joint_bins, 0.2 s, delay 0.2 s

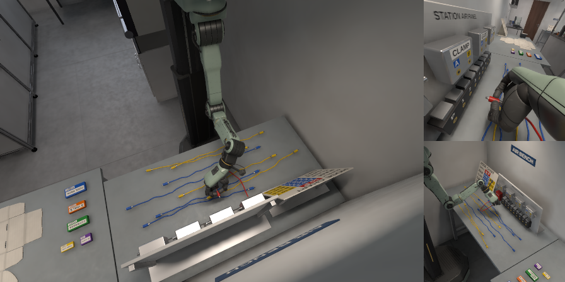R joints 16 12 106 -34 -90 87, 593 -262 988, 43 -7 -90, -22 -98 -3, 0, tips 21 43 128, 25 68 130, 8 53 77, -13 51 68. Torso joints 739. Base. Camera 796 -404 1968, -42 24 -87, 51 86 -1

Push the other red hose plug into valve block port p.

124 133 106 128 144 136 1 128 128 128 128 128 128 128 128 128 128 128 128 128 128 128 128
